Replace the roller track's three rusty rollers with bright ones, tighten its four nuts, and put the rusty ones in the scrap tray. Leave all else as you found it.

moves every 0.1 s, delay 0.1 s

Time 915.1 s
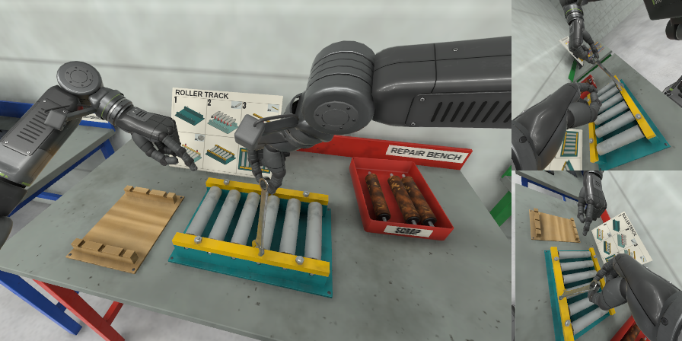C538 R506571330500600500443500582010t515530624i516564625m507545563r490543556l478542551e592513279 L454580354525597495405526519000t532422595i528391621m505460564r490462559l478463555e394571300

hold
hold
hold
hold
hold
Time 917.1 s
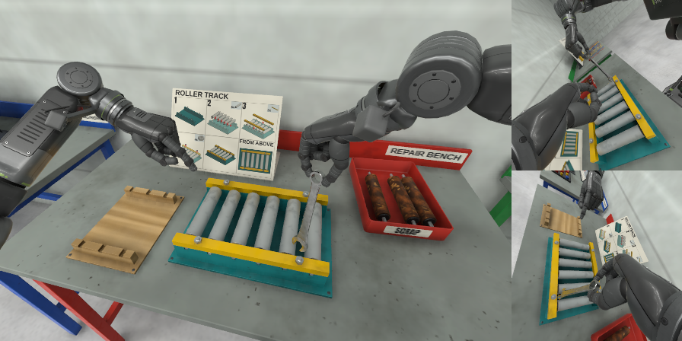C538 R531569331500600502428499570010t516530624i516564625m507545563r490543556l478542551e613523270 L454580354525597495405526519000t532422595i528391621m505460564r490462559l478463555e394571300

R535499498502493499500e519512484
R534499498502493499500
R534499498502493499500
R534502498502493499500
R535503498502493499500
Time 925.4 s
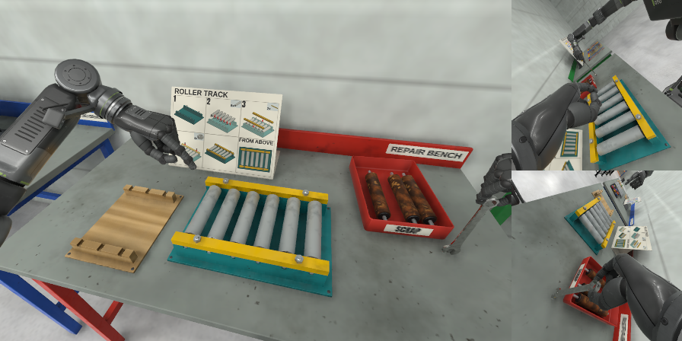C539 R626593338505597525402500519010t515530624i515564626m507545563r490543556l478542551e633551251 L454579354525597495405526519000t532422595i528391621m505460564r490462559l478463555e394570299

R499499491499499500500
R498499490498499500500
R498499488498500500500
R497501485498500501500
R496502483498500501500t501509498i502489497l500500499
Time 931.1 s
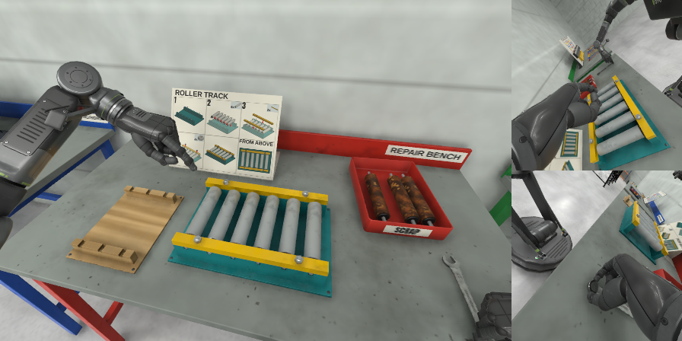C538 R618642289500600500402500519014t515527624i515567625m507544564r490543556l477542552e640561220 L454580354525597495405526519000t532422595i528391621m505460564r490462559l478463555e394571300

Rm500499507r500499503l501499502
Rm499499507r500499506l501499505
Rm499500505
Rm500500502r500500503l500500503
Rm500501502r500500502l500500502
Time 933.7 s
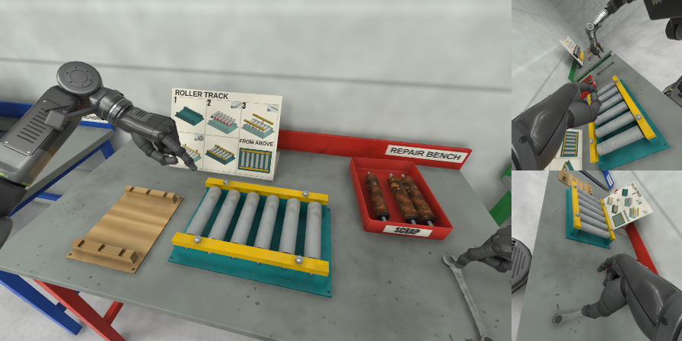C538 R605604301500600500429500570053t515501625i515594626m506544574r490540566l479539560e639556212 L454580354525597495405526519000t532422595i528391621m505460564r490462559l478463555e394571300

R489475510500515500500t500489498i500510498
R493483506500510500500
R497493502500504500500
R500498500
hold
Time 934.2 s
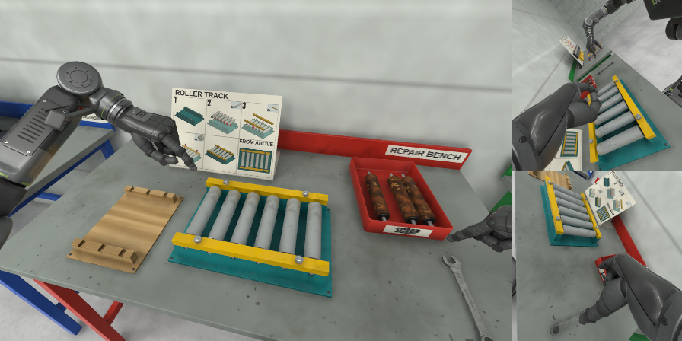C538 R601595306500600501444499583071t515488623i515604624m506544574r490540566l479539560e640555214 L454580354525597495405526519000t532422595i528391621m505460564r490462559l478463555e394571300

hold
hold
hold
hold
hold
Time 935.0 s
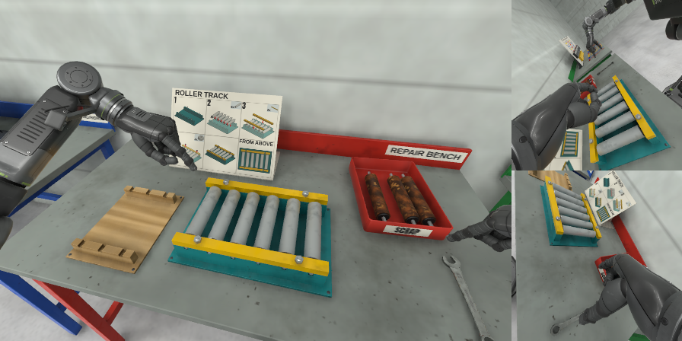C538 R601595306500600501444499583072t515488623i515604624m506544574r490540566l479539560e640555214 L454580354525597495405526519000t532422595i528391621m505460564r490462559l478463555e394571300

hold
hold
hold
hold
hold
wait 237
done
